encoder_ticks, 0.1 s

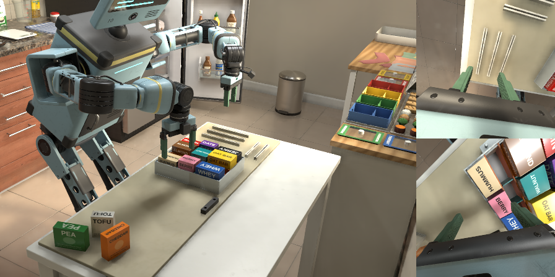R joints 129 32 -104 110 -85 79 97, 463 -117 141, 0 0 -100, 36 93 0, 108. L joints 138 70 -111 119 -85 85 -133, 434 351 168, 0 0 -100, -1 -100 0, 56. Torso joints 382. Base. Camera 1202 -1352 876, -41 81 -43, 88 47 5
3511,2414,862,3300,1079,2941,3156,108,3622,2847,790,3398,1079,3015,529,56,382,0,0,2048

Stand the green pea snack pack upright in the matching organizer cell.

3541,2524,832,3363,1074,2936,3174,108,3632,2849,796,3400,1085,3024,530,56,377,0,0,2048
